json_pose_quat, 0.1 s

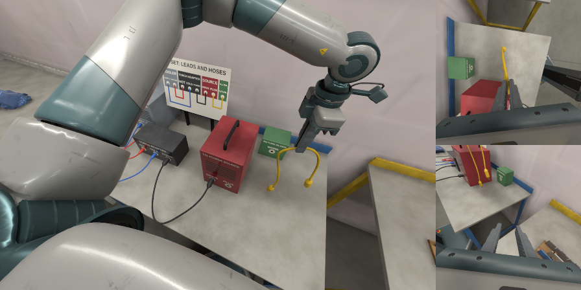R 379 -630 1103, 53 55 -64, 72 -70 -1, 39. L 515 -67 1263, 0 -2 -100, -95 -30 1, 7. Base. Head 25 50. Camera 124 28 1649, 58 27 -77, 42 -91 0
{"right": {"position": [0.379, -0.630, 1.103], "rotation": [0.167, -0.834, -0.351, -0.390], "gripper": 0.039}, "left": {"position": [0.515, -0.067, 1.263], "rotation": [0.009, 0.805, -0.593, 0.005], "gripper": 0.007}, "base": [0.000, 0.000, 0.000], "head": [0.435, 0.873]}

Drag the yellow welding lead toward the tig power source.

{"right": {"position": [0.379, -0.630, 1.102]}, "left": {"position": [0.572, -0.086, 1.239], "rotation": [0.032, 0.762, -0.645, 0.036], "gripper": 0.000}, "head": [0.432, 0.873]}
